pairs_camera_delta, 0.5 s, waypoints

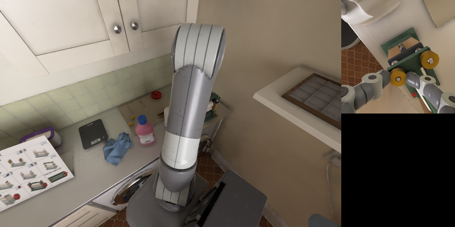R 163 -50 886, 0 58 81, 3 -81 58, 21, tips 0 -23 175, 30 119 162, 0 21 177, -30 118 162. Base. Head -49 49. Camera 861, 0 -65 -76

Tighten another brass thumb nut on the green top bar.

position x=-1 y=+0 z=+0 rotation rx=+0.8 ry=+34.3 rz=+38.9 grip=-15 thumb thumb_x=+0 thumb_y=+9 thumb_z=-3 index index_x=+0 index_y=-13 index_z=+9 middle middle_x=+0 middle_y=-16 middle_z=-5 ring ring_x=+0 ring_y=-15 ring_z=+10 | base forward=+0 left=+0 turn_left=+0.0 | head pan=+0.1 tilt=+0.0
